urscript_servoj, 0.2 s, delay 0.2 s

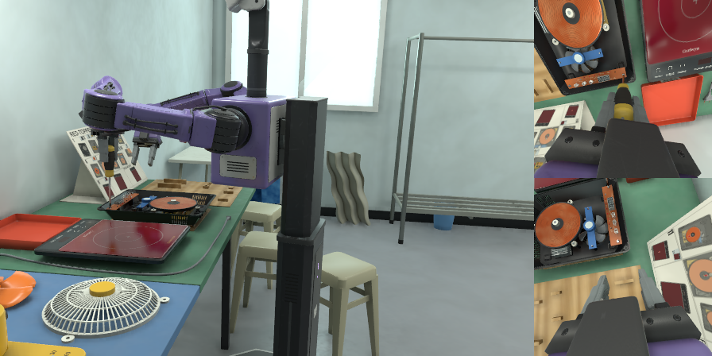R joints 110 45 54 77 -11 -80 -66, 569 -207 141, -10 57 -82, 98 18 0, 54. L joints 101 33 89 95 -42 -116 -91, 507 99 214, 0 1 -100, 21 98 1, 29. Torso joints 734. Base. Camera -405 1426 510, 27 -94 -22, -96 -29 4
servoj([1.9125, 0.7809, 0.9381, 1.3401, -0.1888, -1.3880, -1.1561]) # right
rq_move(108) # right
servoj([1.7606, 0.5709, 1.5527, 1.6513, -0.7367, -2.0257, -1.5929]) # left
rq_move(177) # left
set_torso([0.734])
set_base([0.000, 0.000, 0.0000])

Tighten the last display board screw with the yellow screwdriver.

servoj([1.9077, 0.7793, 0.9383, 1.3377, -0.1900, -1.3845, -1.1601]) # right
servoj([1.5747, 0.5699, 1.7649, 1.6698, -0.7778, -2.2027, -2.4978]) # left
rq_move(255) # left
set_torso([0.736])
